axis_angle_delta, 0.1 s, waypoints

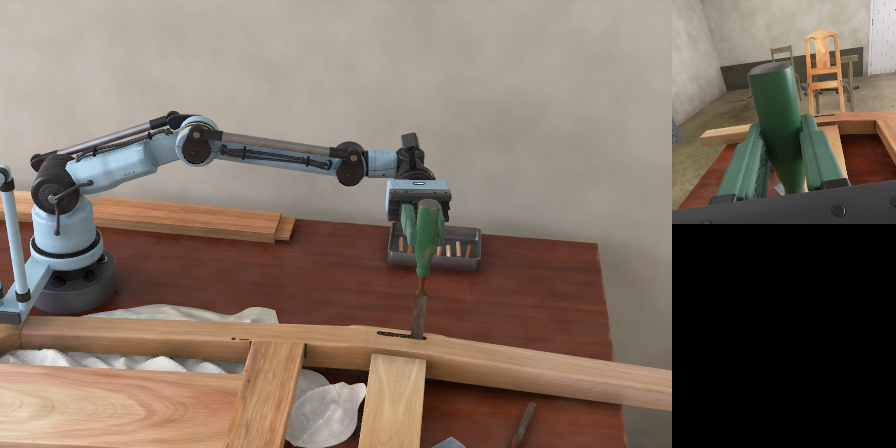R 615 -142 1060, 17 -99 0, -98 -17 3, 30. Camera 628 -1559 1947, -9 85 -53, 99 12 2

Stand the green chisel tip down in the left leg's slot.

position: 0.3 0.1 -0.8; rotation: -0.19 0.98 0.09 0.2; gripper: 0.0
